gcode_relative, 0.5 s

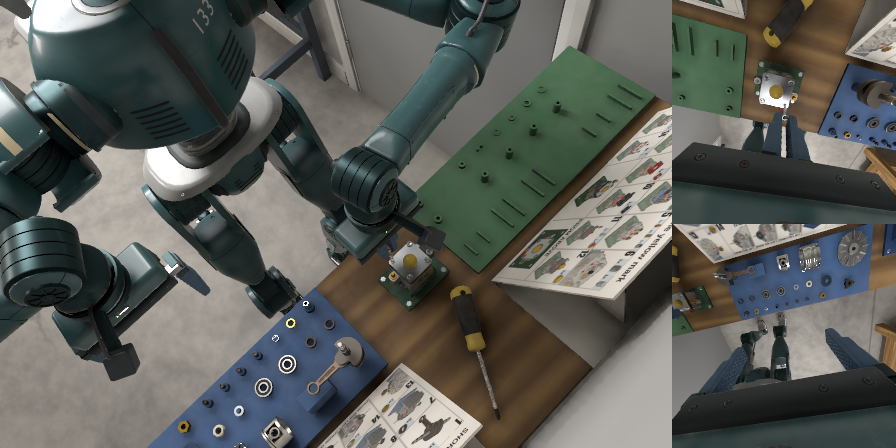R 348 -229 298, 0 0 -100, 0 -100 0, 110. L 417 51 133, 0 0 -100, 0 -100 0, 8. Base. Camera 692 -94 888, -42 14 -89, 66 72 -20

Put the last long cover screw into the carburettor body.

T2 G91 G1 X-0.2 Y-0.2 Z-12.1 A0.0 B0.0 C0.0 S0.2
